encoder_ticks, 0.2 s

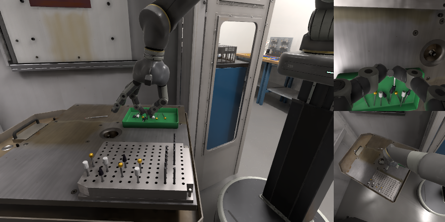R joints -19 52 -45 98 34 47 -31, 651 -174 116, 12 -14 -98, 88 -45 17, 6, tips 0 -16 175, 30 100 174, 0 14 178, -30 94 176. Torso joints 852. Base. Camera 806 362 359, -36 -84 -41, -92 40 0
1832,2639,1532,3160,2430,2580,1695,6,0,-16,175,30,100,174,0,14,178,-30,94,176,852,0,0,2048

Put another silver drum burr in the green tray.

1779,2676,1472,3210,2420,2525,1730,0,0,-7,172,30,100,174,0,0,172,-30,94,176,852,0,0,2048
